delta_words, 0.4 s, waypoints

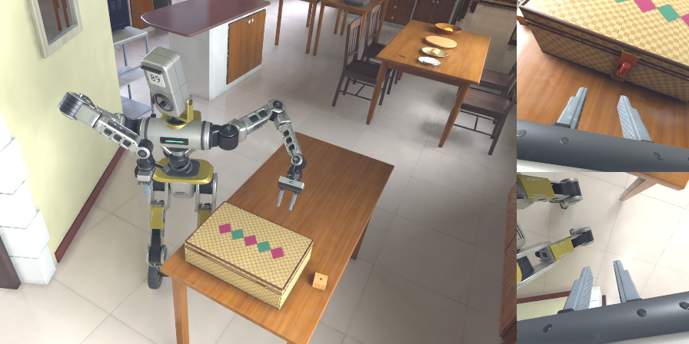R -369 1087 1272, 0 100 0, -1 0 -100, 32. L 209 1161 1312, -26 69 -67, -93 0 36, 45. Base. Camera 1287, 5 60 80, 100 -8 0

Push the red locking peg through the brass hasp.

R left 1 L right 8 up 22 away 1 tipaway 0 open 40 B500500500
